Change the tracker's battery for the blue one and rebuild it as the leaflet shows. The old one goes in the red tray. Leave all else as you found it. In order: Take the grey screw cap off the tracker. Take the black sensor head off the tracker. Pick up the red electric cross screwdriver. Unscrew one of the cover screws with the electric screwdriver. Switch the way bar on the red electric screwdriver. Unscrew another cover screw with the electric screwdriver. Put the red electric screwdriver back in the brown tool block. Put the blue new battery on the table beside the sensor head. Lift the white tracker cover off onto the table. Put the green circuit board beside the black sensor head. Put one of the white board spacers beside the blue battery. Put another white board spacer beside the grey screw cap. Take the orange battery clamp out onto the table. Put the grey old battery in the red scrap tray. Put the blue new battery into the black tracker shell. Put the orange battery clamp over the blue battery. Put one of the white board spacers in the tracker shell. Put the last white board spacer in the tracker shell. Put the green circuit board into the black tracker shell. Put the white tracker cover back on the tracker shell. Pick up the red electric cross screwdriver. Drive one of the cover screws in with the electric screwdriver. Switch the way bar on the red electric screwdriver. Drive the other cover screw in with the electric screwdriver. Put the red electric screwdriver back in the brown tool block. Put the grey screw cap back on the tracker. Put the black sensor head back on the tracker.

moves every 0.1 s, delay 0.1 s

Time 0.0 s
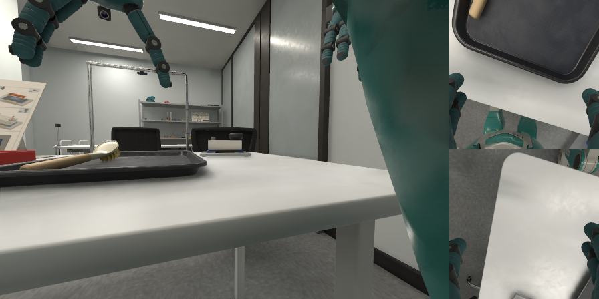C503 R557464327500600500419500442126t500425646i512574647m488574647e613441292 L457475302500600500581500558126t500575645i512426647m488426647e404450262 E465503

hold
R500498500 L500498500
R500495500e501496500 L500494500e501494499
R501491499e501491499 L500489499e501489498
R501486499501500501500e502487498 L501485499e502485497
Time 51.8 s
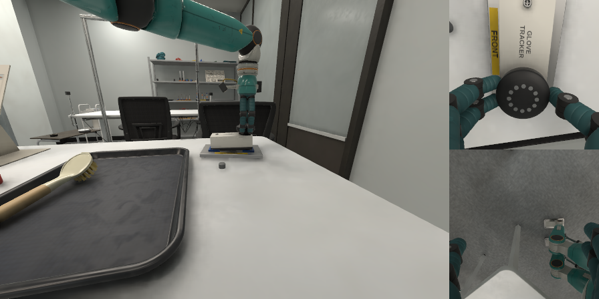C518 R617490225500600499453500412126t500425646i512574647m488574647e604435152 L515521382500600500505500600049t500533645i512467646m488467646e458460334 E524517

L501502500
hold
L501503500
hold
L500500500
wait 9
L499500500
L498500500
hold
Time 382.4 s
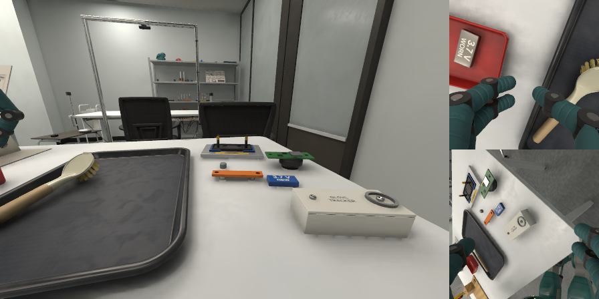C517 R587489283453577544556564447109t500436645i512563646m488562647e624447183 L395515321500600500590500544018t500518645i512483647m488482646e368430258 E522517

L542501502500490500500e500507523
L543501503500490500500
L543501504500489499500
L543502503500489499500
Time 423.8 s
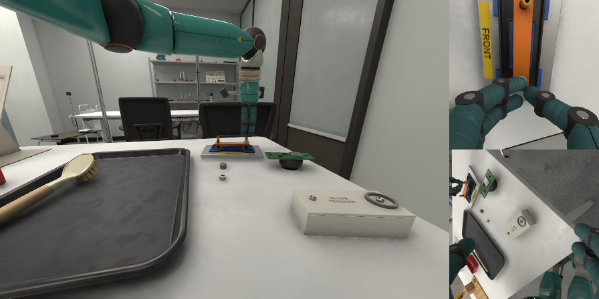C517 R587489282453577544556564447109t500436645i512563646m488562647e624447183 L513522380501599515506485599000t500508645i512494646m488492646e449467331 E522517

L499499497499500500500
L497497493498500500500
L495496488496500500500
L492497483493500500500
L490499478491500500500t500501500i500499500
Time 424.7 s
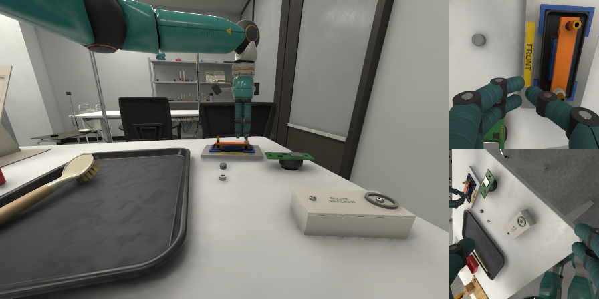C517 R587489282453577544555564447109t500436645i512563646m488562647e624447182 L506522364500600499506501600005t500512645i512490646m488489646e437468332 E522517

L486504469t500504500i500496500m500496500
L486504469t500503500i500496500m500496500
L485505469499500501500t500504500i500496500m500496500
L486507470m500497500
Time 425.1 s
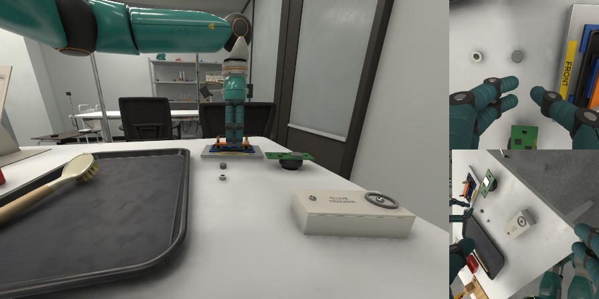C517 R587489282453577544555564447109t500436645i512563646m488562647e624447182 L499523350500600498506502600015t500516645i512485647m488485646e426468331 E522517

L488509471
L491513475
L493518480
L496520486
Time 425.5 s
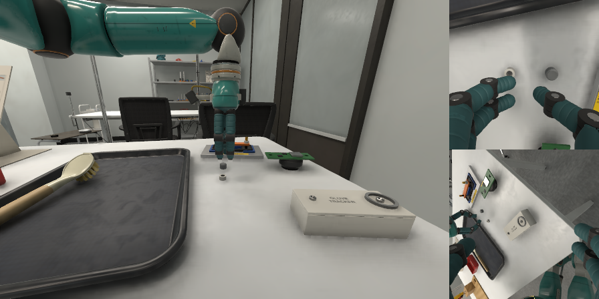C517 R587489282453577544555564447109t500436645i512563646m488562647e624447183 L495528338500600497506503600019t500519645i512483646m488483646e420471329 E522517

L498517492
L499512497
L500507499
hold
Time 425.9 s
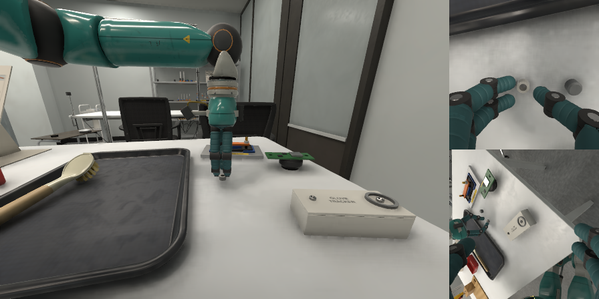C517 R587489282453577544555564447109t500436645i512563646m488562647e624447182 L494535335500600497506503600019t500519645i512483646m488482646e420474329 E522517

hold
hold
L500501500
L500502501
L500503501
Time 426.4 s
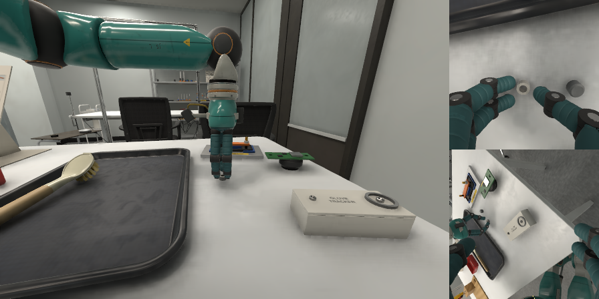C517 R587489282453577544556564447109t500436645i512563646m488562647e624447183 L494535335500600497506503600019t500519645i512483646m488482646e420474329 E522517

L500503501
L500503501
L499503501
L499503501
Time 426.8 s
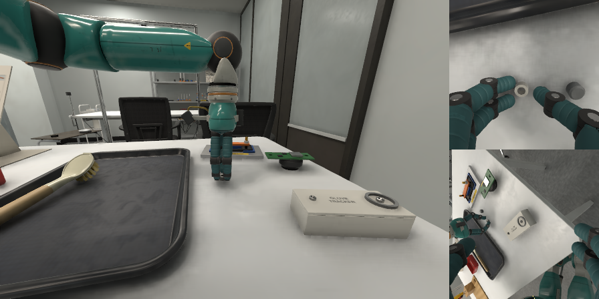C517 R587489282453577544556564447109t500436645i512563646m488562647e624447183 L494537336500600497506503600019t500519645i512483646m488482646e420475329 E522517

hold
L501501500
L501502500
L500500500
hold
Lt500501501
hold
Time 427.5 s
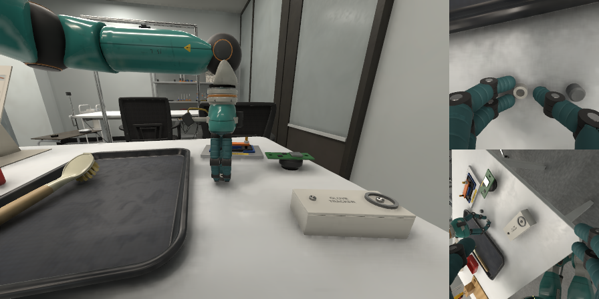C517 R587489282453577544556564447109t500436645i512563646m488562647e624447183 L494537336500600497506503600019t500519646i512483646m488482646e420475329 E522517

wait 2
L501500500
Lt500496500i500504500m500504500
Lt500495500i500505500m500505500
Lt500494500
Lt500494500i500505500m500505500
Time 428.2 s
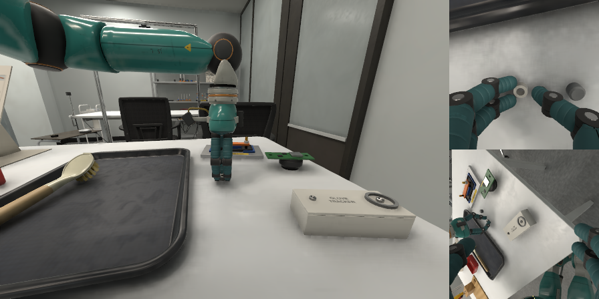C517 R587489282453577544556564447109t500436645i512563646m488562647e624447183 L494537336500600497506503600012t500515646i512486647m488486646e420475329 E522517

Lt500495500i500505500m500505500
Li500505500m500505500
Lt500497498i500501499m500501499
Lt500496498i500502499m500502499
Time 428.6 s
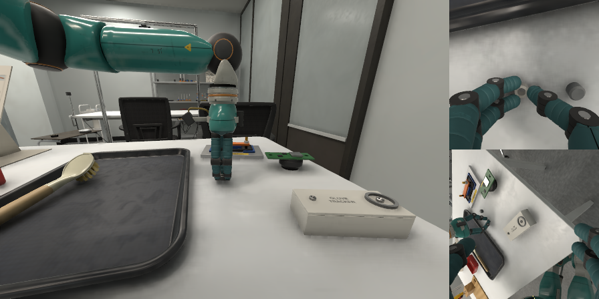C517 R587489282453577544556564447109t500436645i512563646m488562647e624447183 L494537336500600497506503600006t500512646i512489647m488489647e420475329 E522517

hold
Li500502499m500502499
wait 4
L500501499
hold
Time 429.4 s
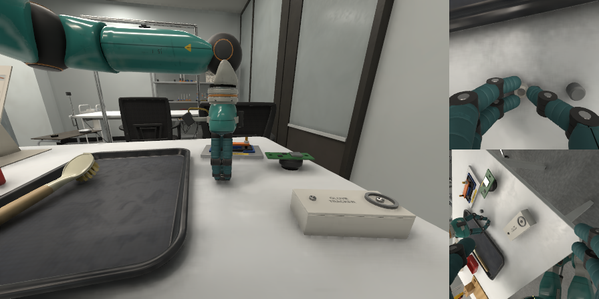C517 R587489282453577544556564447109t500436645i512563646m488562647e624447183 L494537336500600497506503600006t500511646i512488647m488488647e420475329 E522517

L500501500
hold
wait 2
L500497500
L500493500
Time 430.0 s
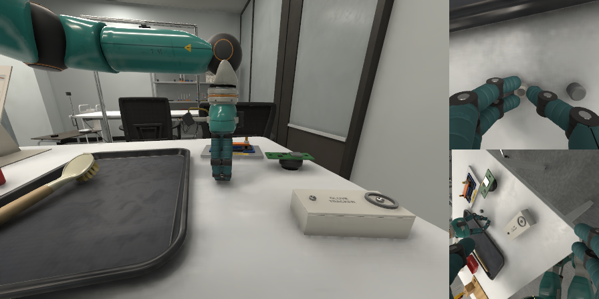C517 R587489282453577544556564447109t500436645i512563646m488562647e624447183 L494537336500600497506503600006t500511646i512488647m488488647e420475329 E522517

L500486503
L499481505
L498480511499500499500
L497481517
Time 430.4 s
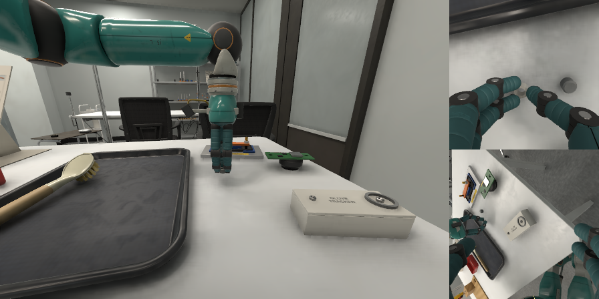C517 R587489282453577544556564447109t500436645i512563646m488562647e624447183 L494531337500600497506503600006t500511646i512488647m488488647e419471329 E522517

L497483522
L497486525
L497488527
L498490528
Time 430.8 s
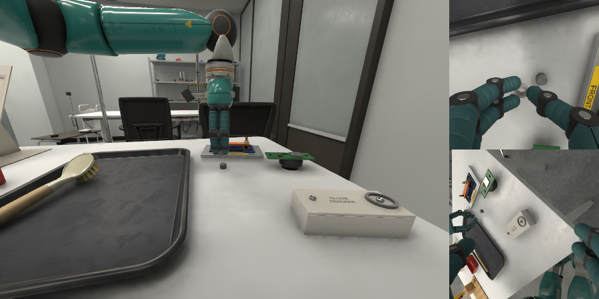C517 R587489282453577544556564447109t500436645i512563646m488562647e624447183 L492524347501600496506504600006t500511646i512488647m488488647e420468329 E522517

L498492529
L497495529
L497497530
L497497530
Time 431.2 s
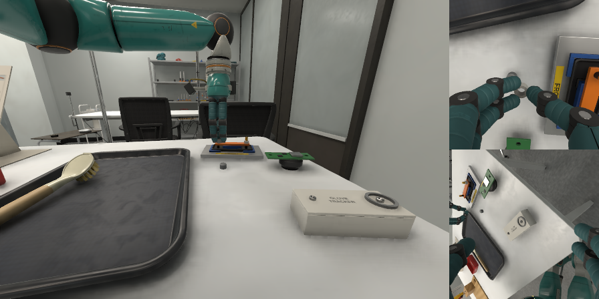C517 R587489282453577544556564447109t500436645i512563646m488562647e624447183 L491521360501600495506505600006t500511646i512488647m488488647e424467330 E522517

L497498530
L497500529
L498501528
L499501526
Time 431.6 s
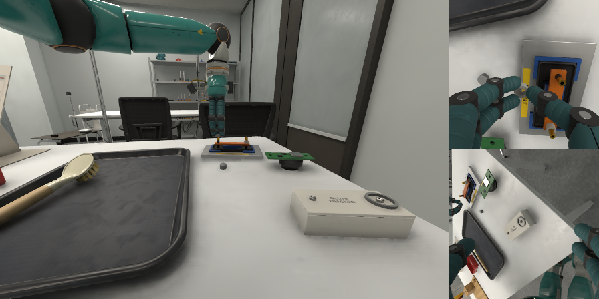C517 R587489283453577544556564447109t500436645i512563646m488562647e624447183 L490520373501600495506505600006t500511646i512488647m488488647e431467331 E522517

L499503522
L500505516
L500505510
L500503507
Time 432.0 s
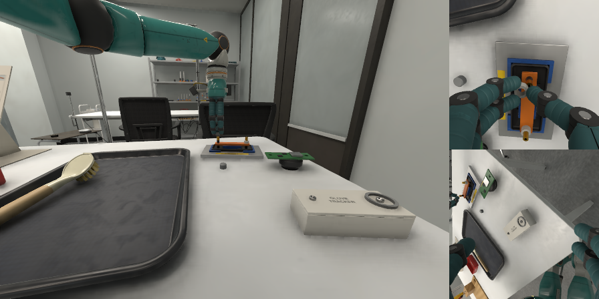C517 R587489282453577544556564447109t500436645i512563646m488562647e624447183 L490522381501600495506505600006t500511646i512488647m488488647e436468332 E522517

L500501503501500500500
hold
hold
hold
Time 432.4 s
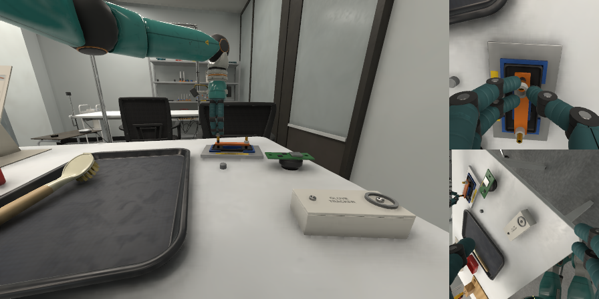C517 R587489282453577544556564447109t500436645i512563646m488562647e624447183 L490522382501600496506504600006t500511646i512488647m488488647e437468332 E522517

hold
L500501500
L500502500
hold
L501501500
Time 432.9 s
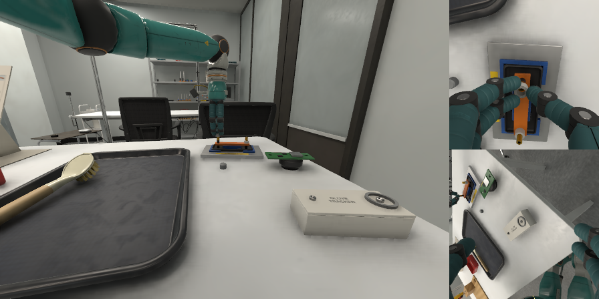C517 R587489283453577544556564447109t500436645i512563646m488562647e624447183 L490523382501600496506504600006t500511646i512488647m488488647e437468332 E522517

L501502500
L500502500
L500502500
L500502500
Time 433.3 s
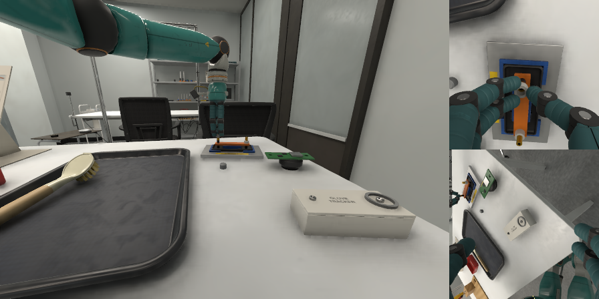C517 R587489283453577544556564447109t500436645i512563646m488562647e624447183 L490523382501600496506504600006t500511646i512488647m488488647e437468332 E522517

L500503500
hold
L500501500
hold
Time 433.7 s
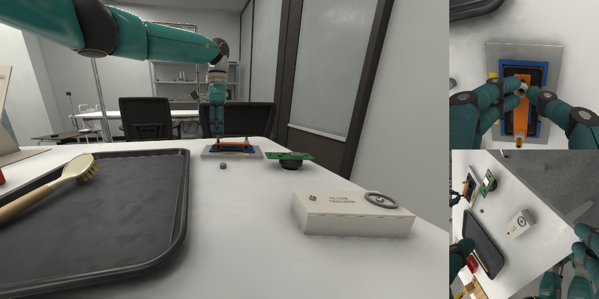C517 R587489282453577544556564447109t500436645i512563646m488562647e624447183 L490524382501600496506504600006t500511646i512488647m488488647e437469332 E522517

hold
L500502500
L500503500
L500504500
L500505500
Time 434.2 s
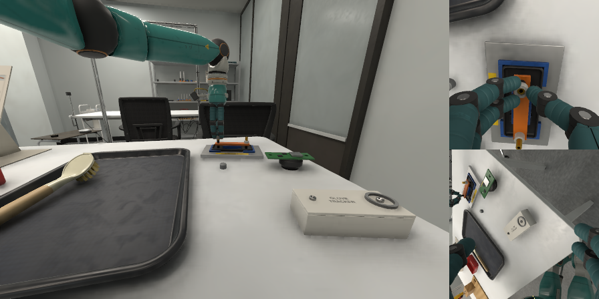C517 R587489283453577544556564447109t500436645i512563646m488562647e624447183 L490525383501600496506504600006t500511645i512488647m488488647e437469332 E522517

L500505500
L500504500
L500504500
L500503500
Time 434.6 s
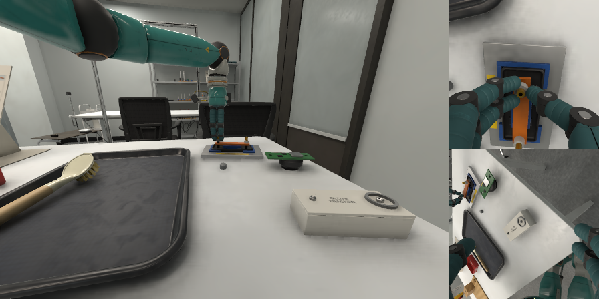C517 R587489282453577544556564447109t500436645i512563646m488562647e624447183 L490527382501600496506504600006t500511645i512488647m488488647e437470332 E522517

L501502500
L501502501
hold
L500502500
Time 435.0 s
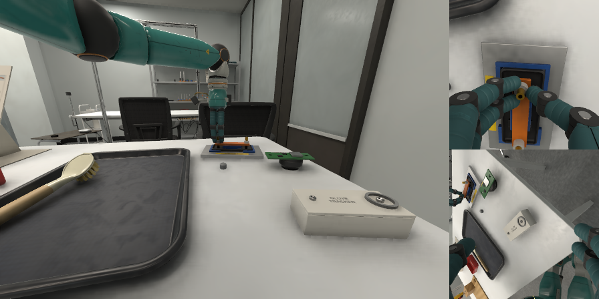C517 R587489282453577544556564447109t500436645i512563646m488562647e624447183 L490528383500600496506504600006t500511645i512488647m488488647e437470332 E522517

hold
hold
L500501500
hold
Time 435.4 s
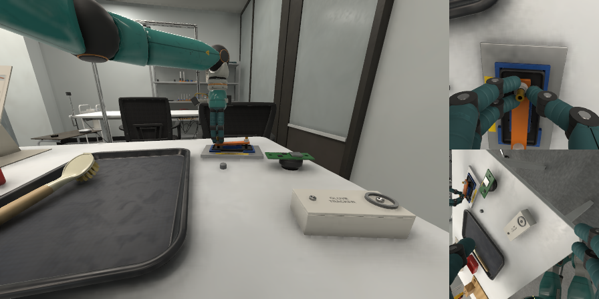C517 R587489282453577544556564447109t500436645i512563646m488562647e624447183 L490528383501600496506504600005t500511645i512488647m488488646e437471332 E522517

hold
Lt500499499i500502499
Lt500499500i500501500m500500501
Lt500501500i500498500m500498500
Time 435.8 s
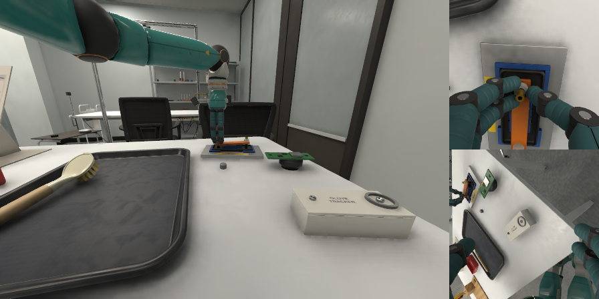C517 R587489282453577544556564447109t500436645i512563646m488562647e624447183 L490528383501600496506504600006t500511645i512488647m488488647e437471332 E522517

Lt500503500i500497500m500497500
Lt500504500i500495500m500495500
Lt500508500i500492500m500492500
Li500494500m500491500
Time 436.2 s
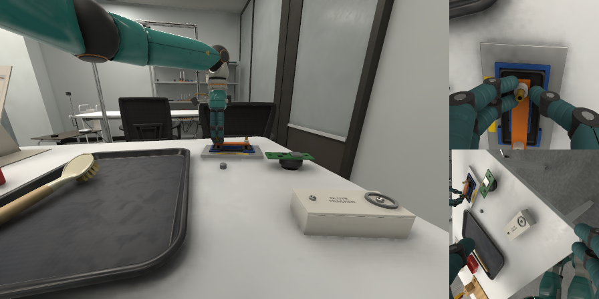C517 R587489282453577544556564447109t500436645i512563646m488562647e624447183 L490529383501600496506504600015t500516646i512484647m488485646e437471332 E522517

Lm500492500
Li500499500m500498500
Li500501500m500501500
Li500501500m500503500
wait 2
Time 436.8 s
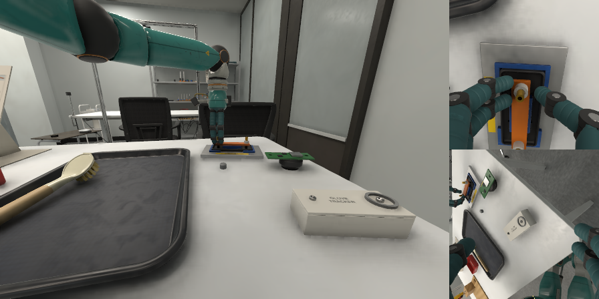C517 R587489282453577544556564447109t500436645i512563646m488562647e624447183 L490529383501600496506504600023t500520646i512481647m488480646e437471332 E522517

L500495499
L501490499
L503485497
L505483494t500503500i500497500m500497500
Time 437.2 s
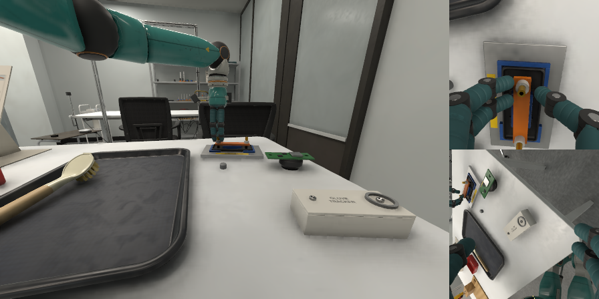C517 R587489282453577544556564447109t500436645i512563646m488562647e624447183 L491525382501600496506504600022t500520646i512481647m488481646e437469332 E522517

L510483488501500501500
L516486483t500504500i500496500m500496500
L521491481501500500500t500504500i500496500m500496500
L524496481t500504500i500496500m500496500
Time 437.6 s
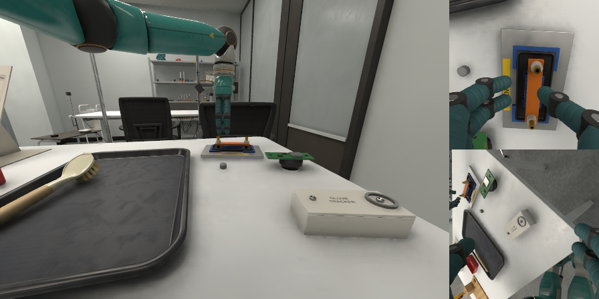C517 R587489282453577544556564447109t500436645i512563646m488562647e624447183 L497519375500600498506502600030t500525646i512477647m488477646e437467332 E522517

L527499481t500505500i500494500m500494500
L528501481i500496500m500496500
L529502480t500506500i500494500m500494500
L530502480t500504500i500496500m500496500
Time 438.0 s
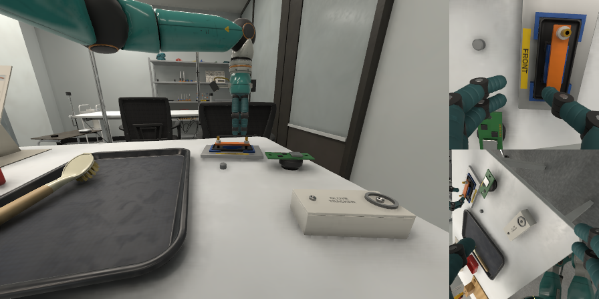C517 R587489283453577544556564447109t500436645i512563646m488562647e624447183 L509519367500600498506502600041t500530646i512471647m488471646e444467332 E522517

L529502481t500507500i500493500m500493500
L528503482t500503500i500496500m500496500
L529503482t500506500i500494500m500494500
L529503482
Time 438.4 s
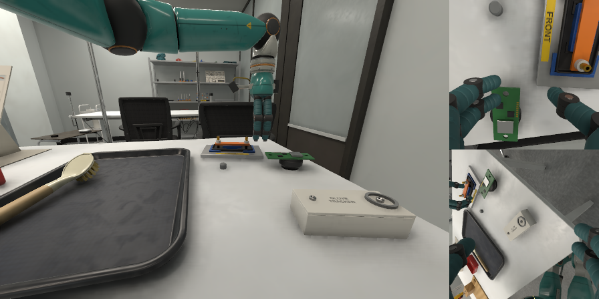C517 R587489283453577544556564447109t500436645i512563646m488562647e624447183 L521520359500600498506502600053t500535646i512466647m488466646e453468331 E522517

L525506485
L521511488
L515513492
L509513495
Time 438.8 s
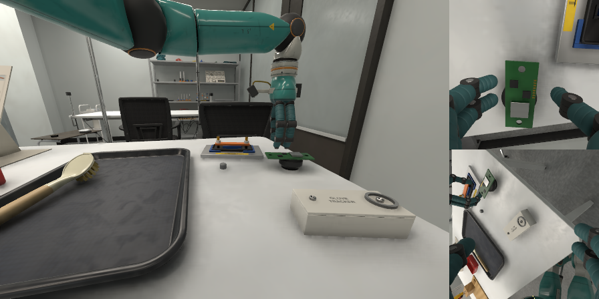C517 R587489283453577544556564447109t500436645i512563646m488562647e624447183 L531524353500600498506502600059t500539646i512463647m488463646e460470329 E522517

L504510497
L502507499
hold
L500501500
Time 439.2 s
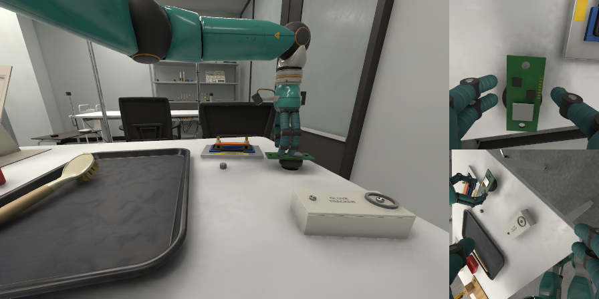C517 R587489282453577544556564447109t500436645i512563646m488562647e624447183 L532527353500600498506502600059t500539646i512463647m488463646e461472329 E522517

hold
hold
L499503500t500498500i500502500m500501500
L499506500t500496500i500503500m500503500
L498507500t500498500i500501500m500501500
